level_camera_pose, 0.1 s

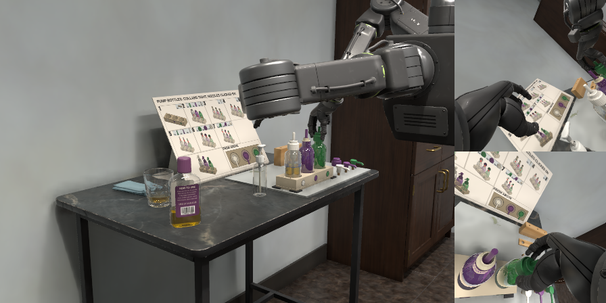R 284 250 1457, 1 100 -1, -33 1 94, 39, tips 14 13 104, 20 65 106, 5 65 105, -9 35 47, -19 35 43. L 81 175 1278, -7 77 64, 8 64 -76, 25, tips 6 -21 104, 17 -79 105, 5 -37 53, -9 -36 47, -17 -35 42. Base. Camera 397, 0 20 98, 100 1 0
R571562614501600499467501594039t500500500i500500500m500500500r500500500l500500500 L520544569493577564508564424025t500500500i500500500m500500500r500500500l500500500 B500500500

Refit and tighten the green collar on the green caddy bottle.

R571562614500600500418500558044t499498500i500503500m501502500r500499503l501498505 L520544570493577564508564424025r500501500
